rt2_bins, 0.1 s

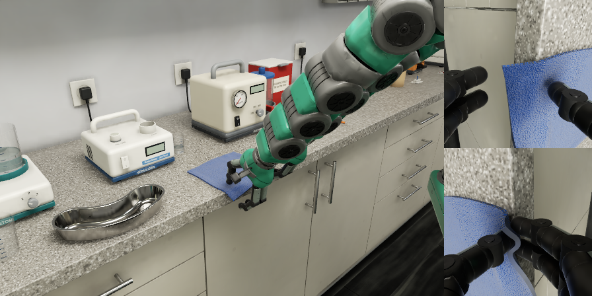R 593 -10 14, 49 -29 -82, -71 42 -57, 0, tips 0 -10 146, 12 2 147, -12 3 147. L 651 113 7, 49 -30 -82, 70 -41 58, 53, tips 0 35 146, 12 -34 147, -12 -35 147. Camera 427 856 473, 31 -86 -41, -94 -33 -2

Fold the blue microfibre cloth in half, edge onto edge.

0 128 128 128 128 128 128 255 128 128 128 128 128 128 128 128 128 131 126 127 128 128 128 168 128 128 128 128 128 128 128 128 128
